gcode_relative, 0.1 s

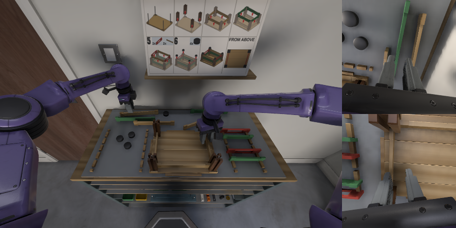R 436 -167 98, -9 -5 -100, -23 97 -3, 28. L 629 215 112, 0 0 -100, 100 -2 0, 20. Base. Camera 130 -1 591, 69 -1 -72, -1 -100 0

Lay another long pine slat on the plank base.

T1 G91 G1 X4.0 Y4.6 Z-1.0 A-0.8 B1.3 C3.6 S27.8
